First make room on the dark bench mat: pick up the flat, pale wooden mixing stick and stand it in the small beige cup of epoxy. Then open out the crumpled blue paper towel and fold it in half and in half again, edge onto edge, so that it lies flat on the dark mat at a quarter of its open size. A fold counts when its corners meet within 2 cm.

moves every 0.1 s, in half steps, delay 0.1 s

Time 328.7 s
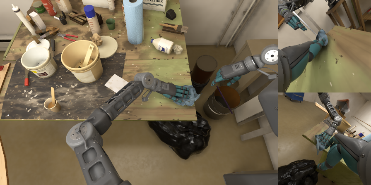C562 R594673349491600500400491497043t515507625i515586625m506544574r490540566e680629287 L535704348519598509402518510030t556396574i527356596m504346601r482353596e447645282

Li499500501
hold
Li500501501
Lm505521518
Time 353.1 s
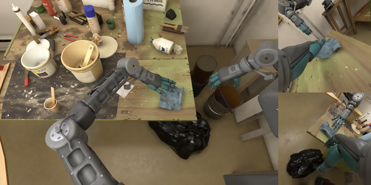C562 R594671346517598499402517502084t515497624i521596625m504596625r488597622e677626291 L514687353510599507403508522029t556396574i527357597m504347602r482353596e441631283

R490498503t500501500i500499500m500499500r500499500 L509512534499536498500
R490498503t500501500i500499500 L512520526500530500500
R490498500500498500500t500504500i500498500r500498500 L514530515500520500500
R489496499t500501500m500499500 L514540505499512498500e532512515
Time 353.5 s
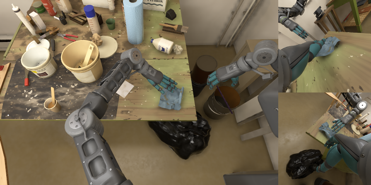C562 R592671346518598499402518502082t515499624i521595625m504596625r488596622e676626292 L516690358512599504409509541029t556396574i527357597m504347602r482353596e450633290

R488496501t500501500m500498500r500498500 L510542500499506498500e522512508
R488498501 L509540498500502497500e514512505
R488498501t500501500i500499500m500498500r500498500 L503536500500502497500
R489498499501498502500 L498532501
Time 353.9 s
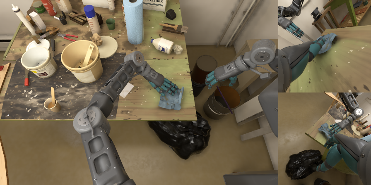C562 R590670346518598500402518502079t515500624i521594625m504594625r488594622e675626294 L518698358514599503411511545029t556396574i527357597m504347602r482353596e455635292

R488496501t500503500i500498500 L495530504499500498500
R488498501t500501500m500499500 L489530506
R488498501t500503500i500498500m500499500r500499500 L488526504
R490498500t499500500m500499500 L490520503
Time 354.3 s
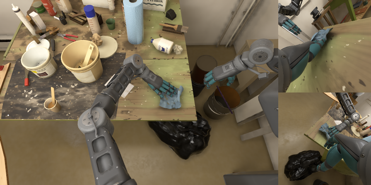C562 R588670347517599500401517501075t515502624i521592625m504593625r488593622e673626295 L517703359516599502412513545031t556396574i527355595m504344599r482353596e458638293

R490496500t500501500m500498500r500498500 L494516499m500504505
R488498501500498500500 L499512496501496504500i500504505m500506507
R487498500t500501500i500499500m500498500 L507510489502490506500i500505506m500507509
R489498499 L518510481502482506500i500506507m500508510
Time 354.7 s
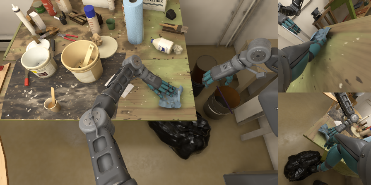C562 R585669347517599500401517500073t515503624i521591625m504591625r488591622e672627296 L517704359517598502411515544033t556396574i527353593m505342596r482353596e459639292

R490496500t500503500i500498500r499498500 L528512473502476506500i499506507m500509510
R493498501t500501500m500499500 L532512470502474506500i500506507m500509510
R490498500500498500500t500503500i500498500r500498500 L532512470502474506500i500506507m500510511
R490498500t500501500m500498500 L534514469502476506500i500506507
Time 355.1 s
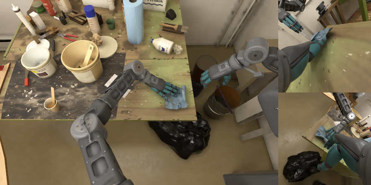C562 R583669347517599500401517500070t515505624i521589625m504590625r487590622e671627298 L522704355518598504406516530031t556396574i527355595m504344599r482353596e452640288

R490496500t500503500i500498500m500499500r500499500 L534514469501476507500m500509510e474494482
R492496499t499500500m500498500 L534514469502476509500m500509510
R492498499t500501500r500499500 L532514470502478509500i500505506
R490498497r500499500 L534516469502478509500m501509510
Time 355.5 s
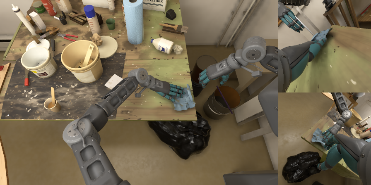C562 R581668348517599501401517499066t515507624i520587625m504588625r487589622e669627299 L528704350517598507402516514030t556396574i526357597m504346601r482353596e446640283

R492498499499498498500 L532516470500480510500
R493498498 L526516475500484510500i501505505
R496500498 L515516481499490508500m502509509
R499500498 L509516485m502509509
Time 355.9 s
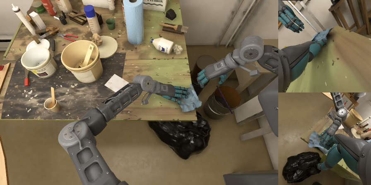C562 R579668348517598500402517498065t515507624i520587625m504587625r487588622e667627301 L533704346517598510401517500029t556396574i526357598m503347602r482353596e443640280

hold
Li502504503
Li502503503
Lm503508508
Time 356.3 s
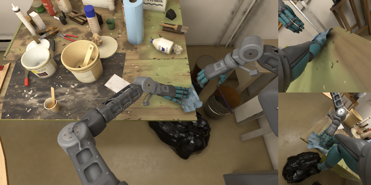C562 R579668348517598500402517498065t515507624i520587625m504587625r487588622e667627301 L534704345517598510402517500028t556396574i526358598m503347603r482353596e442640280

Lm503508508
Li502503503
Li502502503m503508508
R496506498500498500500 L499518493
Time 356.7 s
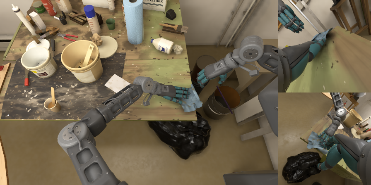C562 R579668348517598500402517498065t515507624i520587625m504587625r487588622e667627301 L534704345517598510401517499029t556396574i526357598m504347602r482353596e442640280

R486518501500492500500 Li502502502
R475532504500486497500 L498520494499502511500
R465542507501482494500 L497522492i502503503m503509509
R464546505501482494500 L494524492
